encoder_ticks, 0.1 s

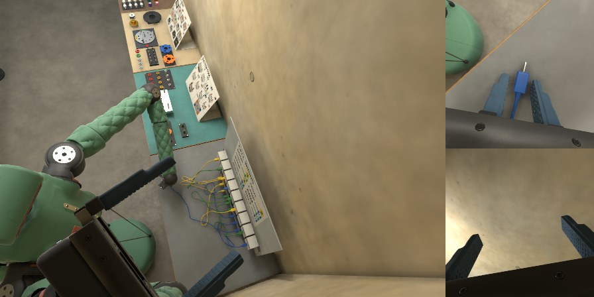R joints 113 1 0 83 42 -102 31, 635 -121 2211, 77 64 0, 59 -72 -36, 110. L joints 73 61 -126 122 63 -71 -146, 406 369 867, -28 20 -94, 60 80 0, 31. Torso joints 931. Base. Camera 636 -172 2463, 9 45 -89, 100 -1 10
3330,2063,2051,2991,2524,890,2398,110,2877,2744,616,3437,2763,1243,387,31,931,0,0,2048

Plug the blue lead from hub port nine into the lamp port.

3330,2063,2051,2991,2524,890,2398,110,2877,2744,616,3439,2757,1243,391,0,931,0,0,2048
